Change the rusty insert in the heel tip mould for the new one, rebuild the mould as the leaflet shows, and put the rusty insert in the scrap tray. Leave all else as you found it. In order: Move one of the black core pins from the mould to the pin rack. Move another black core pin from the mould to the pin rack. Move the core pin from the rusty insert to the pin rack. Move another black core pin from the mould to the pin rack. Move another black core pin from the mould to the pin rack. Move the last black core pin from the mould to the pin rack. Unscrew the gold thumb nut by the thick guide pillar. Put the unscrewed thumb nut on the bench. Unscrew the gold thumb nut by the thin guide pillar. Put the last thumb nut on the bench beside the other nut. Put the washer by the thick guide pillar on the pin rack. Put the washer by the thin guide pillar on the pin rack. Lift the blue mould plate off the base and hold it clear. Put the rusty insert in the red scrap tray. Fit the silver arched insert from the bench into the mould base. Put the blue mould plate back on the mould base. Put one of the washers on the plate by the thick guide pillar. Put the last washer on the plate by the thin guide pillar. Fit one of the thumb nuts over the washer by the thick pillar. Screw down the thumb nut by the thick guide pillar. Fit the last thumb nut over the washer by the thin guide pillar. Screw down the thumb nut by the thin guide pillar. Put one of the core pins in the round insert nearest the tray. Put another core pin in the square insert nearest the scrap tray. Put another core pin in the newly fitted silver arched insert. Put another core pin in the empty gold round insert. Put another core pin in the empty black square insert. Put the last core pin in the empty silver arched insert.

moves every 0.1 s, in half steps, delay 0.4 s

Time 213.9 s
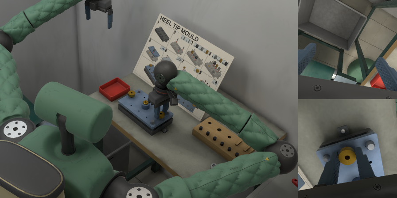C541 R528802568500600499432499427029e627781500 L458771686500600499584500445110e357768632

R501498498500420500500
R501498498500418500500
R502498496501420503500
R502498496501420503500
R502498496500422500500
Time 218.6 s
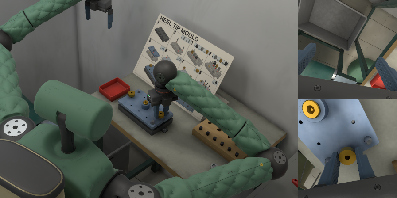C541 R528801568499600499591501541045e624793504 L458771686500600499584500445110e356767632

R500496496
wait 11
R501498498
hold
hold
R501496498500502500500
R501496498500524500500
R499498497500548500500
R499498497501560498500
R499498497501562498500
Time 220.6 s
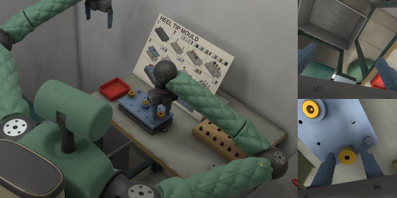C541 R528801568499600499591501541045e624793504 L458771686500600499584500445110e356767632

R499498497500562500500
R501498498500562500500
R501496498500564500500
R499496497500562500500
R499498497500562500500
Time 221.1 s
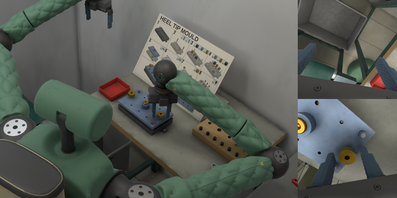C541 R528801568500600499600500496045e625791504 L458771686500600499584500445110e356767632

R501498498501562498500
R501496498501562498500
R501496498500564500500
R501498498500562500500
R500498496500562500500
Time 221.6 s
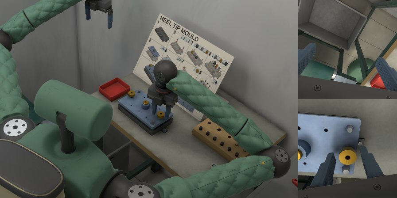C541 R528801568500600499581500442045e625789503 L458771686500600499584500445110e356767632

R500498496500562500500
R502498496500562500500
R501498498501562498500
R499496497501562498500
R499496497500562500500
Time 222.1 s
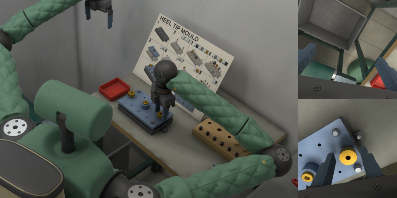C541 R528801568500600499535499407045e626787502 L458771686500600499584500445110e356767632

R499498497500564500500
R499498497500564500500
R501496498500562500500
R502496496501560498500
R502498496501562498500
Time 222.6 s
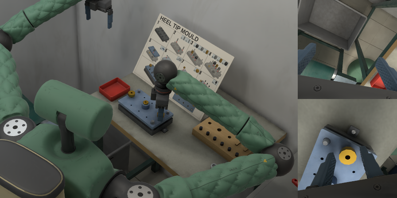C541 R528801569500600499485499401045e627785501 L458771686500600499584500445110e356767632

R499498497500562500500
R499498497500562500500
R499498497500560500500
R501496498500538500500
R501496498500516500500
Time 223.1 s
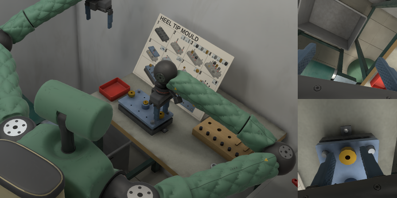C541 R529801568500600498429499430045e627782500 L458771686500600499584500445110e356767632

hold
hold
hold
hold
hold
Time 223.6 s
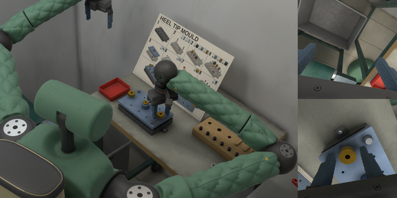C541 R529801568500600498409499459045e628781500 L458771686500600499584500445110e356767632

R499498497500500500496
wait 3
R501498498500500500496
hold
R502496496500500500496
R500496496
R499498497502500501496
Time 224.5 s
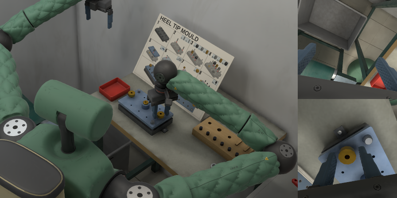C541 R528801568500600498409499459038e627781500 L458771686500600499584500445110e356767632

hold
R501498498500500500496
hold
R502496496500500500496
hold
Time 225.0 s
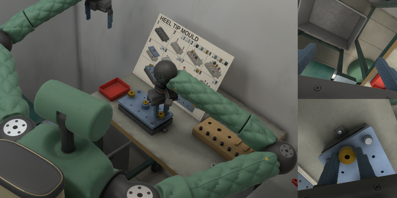C541 R528801568500600498409499459030e628781500 L458771686500600499584500445110e356767632

hold
hold
hold
R501498498501500498505
hold
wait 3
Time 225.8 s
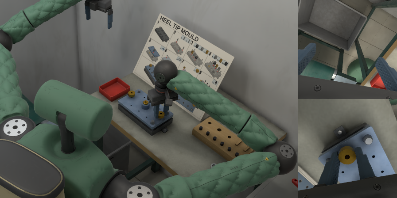C541 R529801568500600498409499459029e628781500 L458771686500600499584500445110e356767632

R499496497
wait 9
R502498496500484500500
R500498496499454502500
R500498496499428502500
R499496497502420501500
R499496497502420501500
